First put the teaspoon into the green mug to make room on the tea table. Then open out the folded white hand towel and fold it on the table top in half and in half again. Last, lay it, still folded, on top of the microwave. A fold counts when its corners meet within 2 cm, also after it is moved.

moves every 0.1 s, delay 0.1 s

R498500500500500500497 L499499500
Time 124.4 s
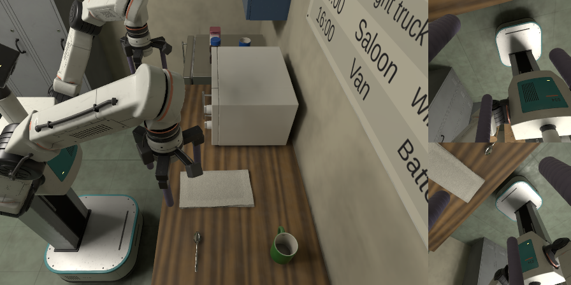C549 R477634336500600500501500400116e391618344 L443641445500600500501500400116e376615507

R498507499500499500500
R500519499500497500500
R501531498500495500491
R502541497500493500500
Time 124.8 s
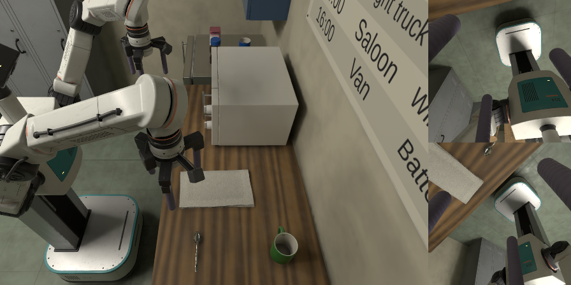C549 R478642335499600500506500400107e387616339 L443641445500600500501500400116e376615507

R503545497500492499494
R504547497500492499500
R503548497500492500495
R503548497500492500500
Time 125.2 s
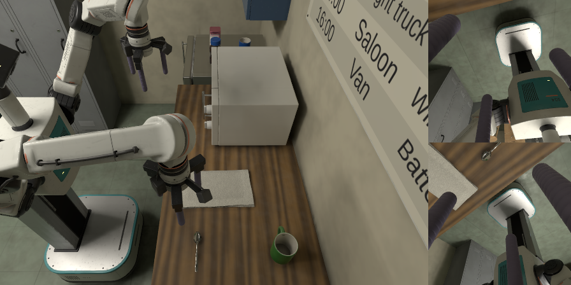C549 R480664334499600500518500402096e383616329 L443641445500600500501500400116e377615507

R504548497501492499494e503508484
R504548496500493499500e505509485
R503548496500493500494e508512485
R503548496500492500500
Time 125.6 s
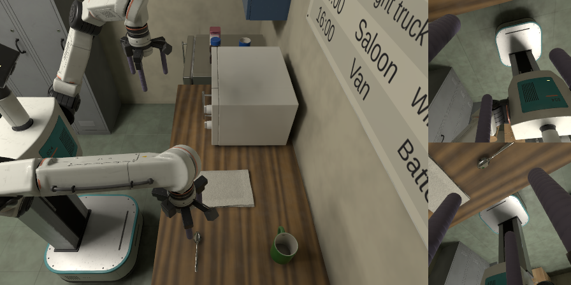C549 R482686332500600500530500404084e384620322 L443640445500600500501500400116e376615507

R504548496500492499495
R504548497500492499500
R503547497500492500494
R503548497500492500500
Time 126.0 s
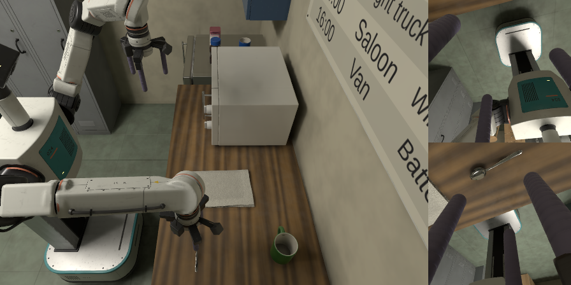C549 R484708330499600500541500409073e388626316 L443640445500600500501500400116e376615507

R503547497500492499497
R502544498500494499500
R501537499500496499500
R500528499
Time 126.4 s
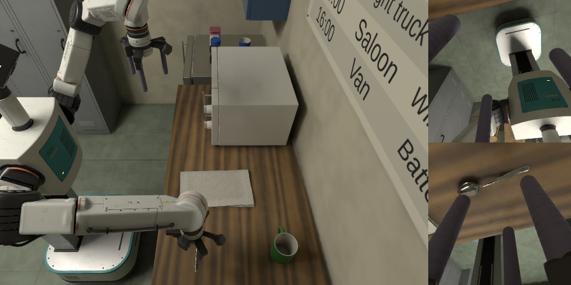C549 R486728329500600500550500413070e393633311 L443641445500600500501500400116e376615507

R499517500
R499507501
R499500501500500500500
hold
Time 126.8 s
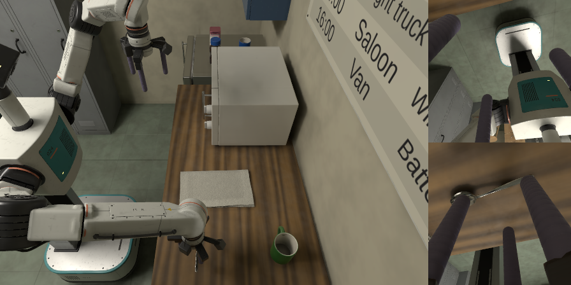C549 R486733329500600500550500413070e394635311 L443641445500600500501500400116e376615507

hold
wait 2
R498497501
hold
hold
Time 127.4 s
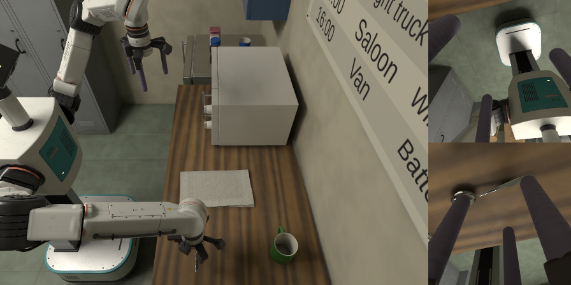C549 R485733329500600500550500413070e394635311 L443641445500600500501500400116e376615507

hold
R500511503500500500475e508505504
R501523505500500500464e512509504
R500524504e511511502
